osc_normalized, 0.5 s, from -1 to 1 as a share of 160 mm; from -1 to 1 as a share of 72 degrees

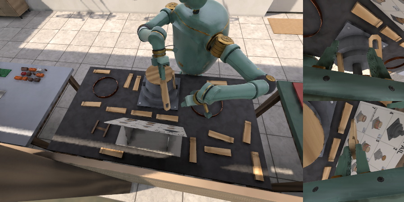R 471 201 321, 15 43 -89, 7 90 44, 11. L 425 386 242, 3 -38 -92, 93 -32 17, 56. Base. Camera 774 647 943, -23 -47 -85, -85 53 -6

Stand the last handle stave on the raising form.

[0.542, -0.432, 0.186, -0.159, -0.043, 0.155, 1.00, 0.078, 0.621, -0.359, 0.091, -0.056, -0.066, -0.01, 0.000, 0.000, 0.000]
